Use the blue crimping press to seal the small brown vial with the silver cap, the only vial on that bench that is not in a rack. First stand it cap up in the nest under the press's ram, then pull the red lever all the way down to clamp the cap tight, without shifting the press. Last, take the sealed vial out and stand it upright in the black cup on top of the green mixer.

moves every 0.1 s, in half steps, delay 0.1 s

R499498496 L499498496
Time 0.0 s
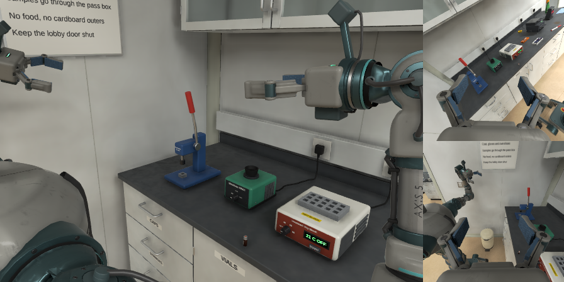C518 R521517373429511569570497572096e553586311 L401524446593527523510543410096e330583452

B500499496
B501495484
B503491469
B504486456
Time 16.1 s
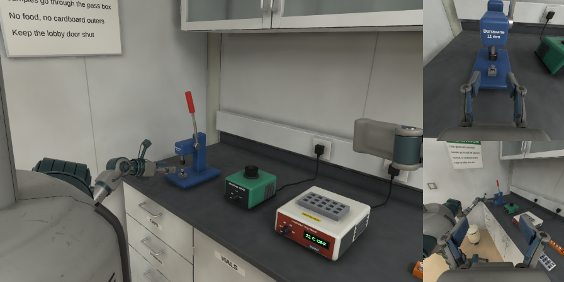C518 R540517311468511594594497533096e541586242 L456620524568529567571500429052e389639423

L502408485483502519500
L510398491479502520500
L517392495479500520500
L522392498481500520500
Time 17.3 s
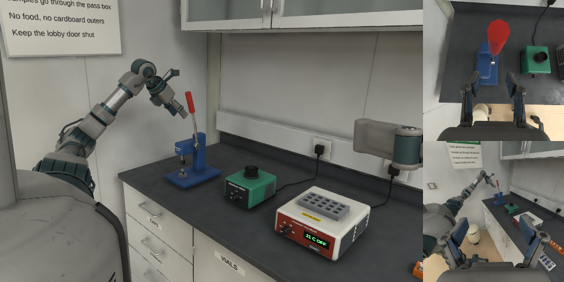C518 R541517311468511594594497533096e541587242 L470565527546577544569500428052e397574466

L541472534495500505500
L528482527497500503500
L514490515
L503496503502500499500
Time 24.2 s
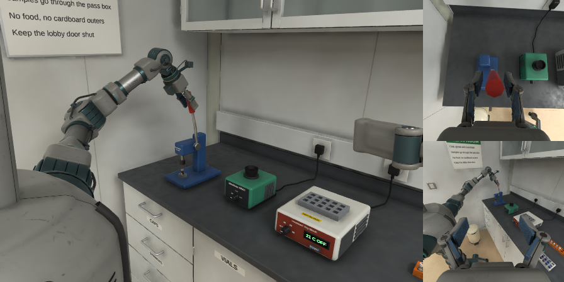C518 R541517311468511594594497533096e541586242 L479559536543581541569500428044e405556467

L466504468503500495500
L450514456505500495500
L442526448507500494500
L442540448507500494500e469606484
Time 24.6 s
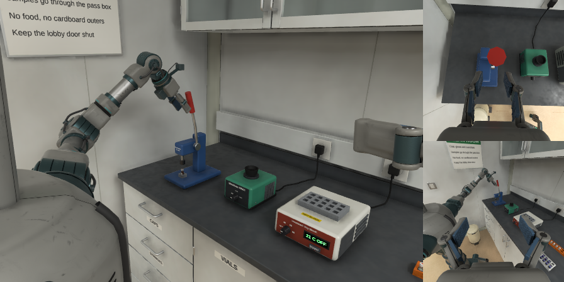C518 R541517311468511594594497533096e541586242 L471562528545577544569500428044e399568467

L446550455506500492500
L455562465509500489500
L464572475514500484500
L472584487519500480500
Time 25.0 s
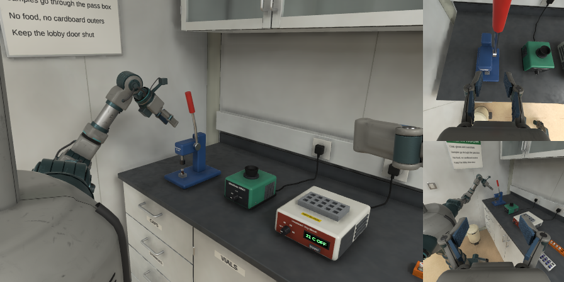C518 R541517311468511594594497533096e541586242 L460575520551570550570500428044e393593461

L477594498521500478500
L485600504521500478500
L492602508519500480500
L496600514519500480500
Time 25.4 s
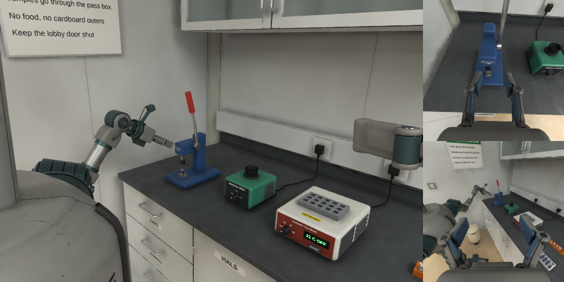C518 R540517311468511594594497533096e541586242 L456596520561552560570500428044e389621444

L498596515521500480500
L500584516519498480500
L505568517516498483500
L511552518510500491500
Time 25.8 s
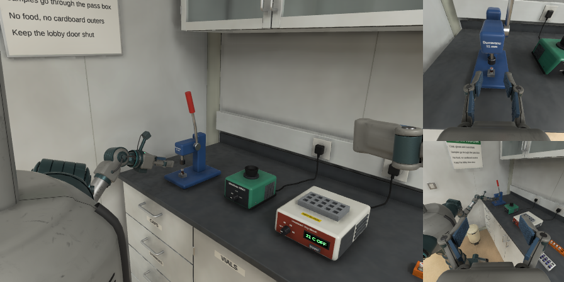C518 R541517311468511594594497533096e541586242 L456617524567533566570500429044e392638426

L514542521503500497500
L522534525
L527526530
L532518533
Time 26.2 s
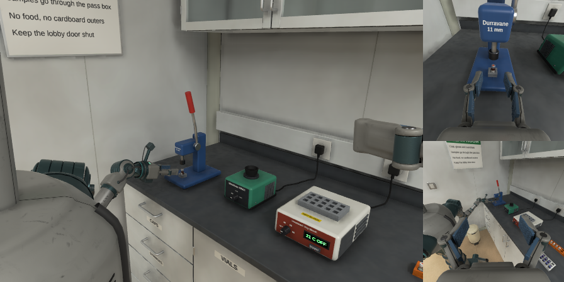C518 R540517311468511594594497533096e541586242 L460626529568529567570500429044e396641424

L534512532
L531506529
L523506523
L511500511
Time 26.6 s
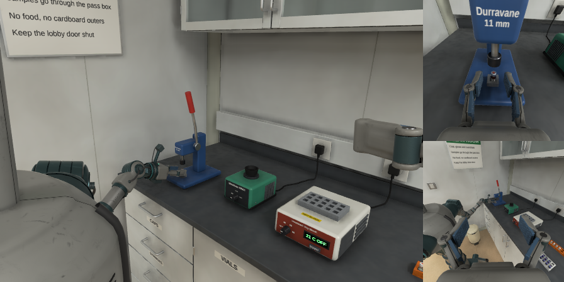C518 R541517311468511594594497533096e541587242 L468630537568529567570500429044e402640430

L502496501
hold
hold
L499496498500500500460
L499496498500500500460
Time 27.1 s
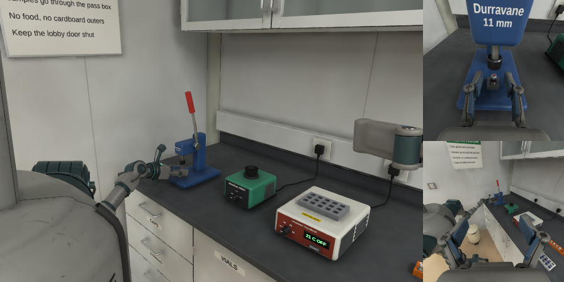C518 R541517311468511594594497533096e541587242 L469630538568529567570500429044e403639431

L497496497500500500460
L497496497500500500469
hold
hold
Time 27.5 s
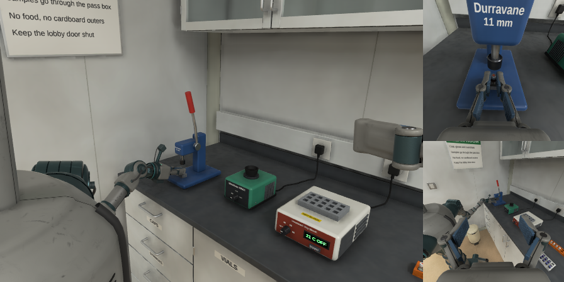C518 R541517311468511594594497533096e541587242 L468630538568530567570500429010e403639431

L499494498502500499500
L499490496505500495500
L499486496508500492500
L496484495511500489500
L495484495514500484500
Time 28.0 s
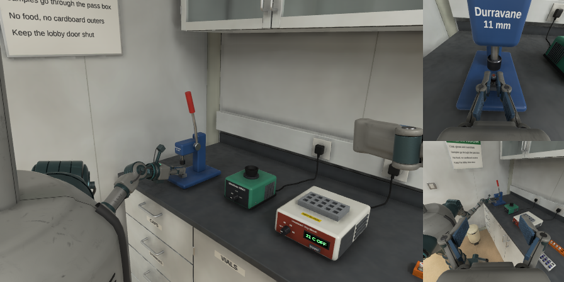C518 R541517311468511594594497533096e541587242 L469629538569525568570500429010e403640430

L495488495513500486500
L495490495508498492500
L493492491505498495500
L490494488
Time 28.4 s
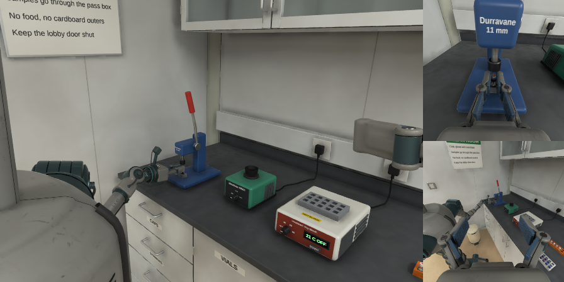C518 R541517311468511594594497533096e541587242 L468627537570513570570500429010e404642427

L480494479
L468488467501502502500
L460480459495502505500
L462470453490502509500
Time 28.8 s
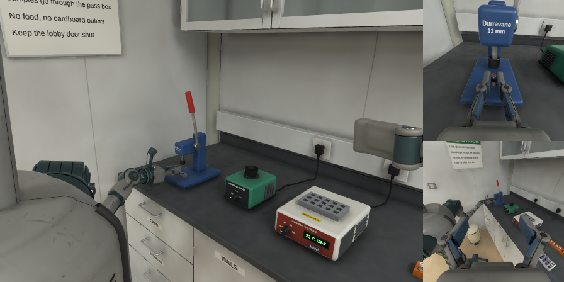C518 R541517311468511594594497533096e541587242 L463626533570512570571500429010e400643423

L481456441485502514500
L506448434484502517500e488492501
L532448437489512511500
L553454446495524505500
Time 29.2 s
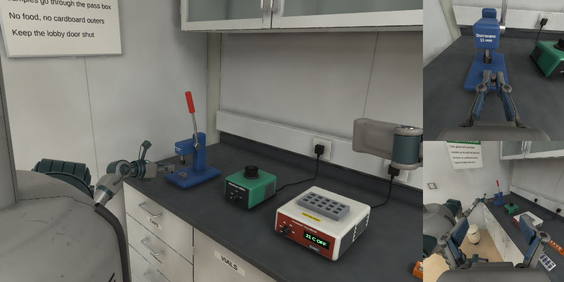C518 R540517311468511594594497533096e541586242 L460618521569526568570500429010e394642420

L567460450499530502500
L578464451500532500500
L583464454500530500500
L583464456500528500500
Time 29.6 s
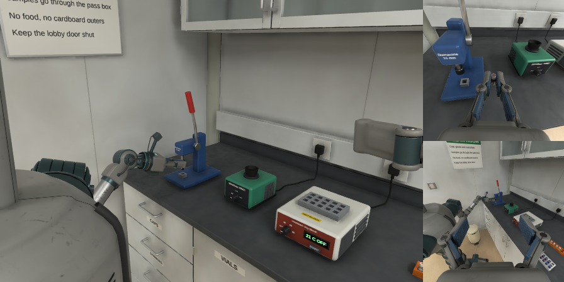C518 R541517311468511594594497533096e541587242 L474610510580529552555500416010e394639426

L578466460500530500500
L572470461500532500500
L567472465500524500500
L560474471499512498500
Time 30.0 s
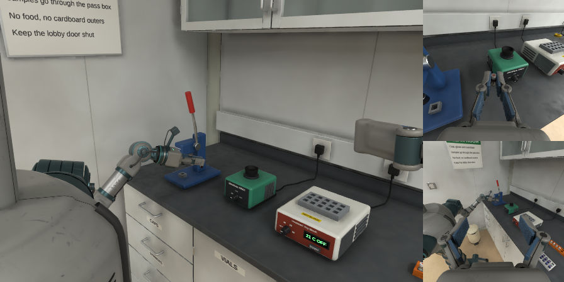C518 R541517311468511594594497533096e541586242 L491604501590529533535500406010e398634436

L544480479
L527486486
L516490491
L509494495
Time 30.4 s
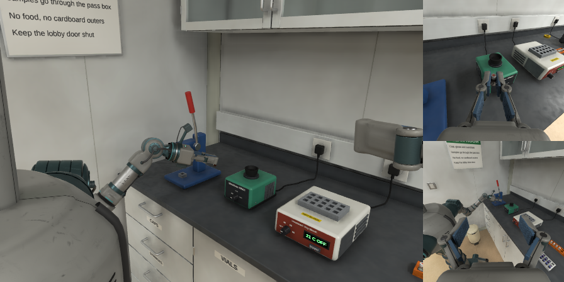C518 R541517311468511594594497533096e541586242 L502600497591529528530500405010e403631441

L503496497
hold
hold
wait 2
L517496501
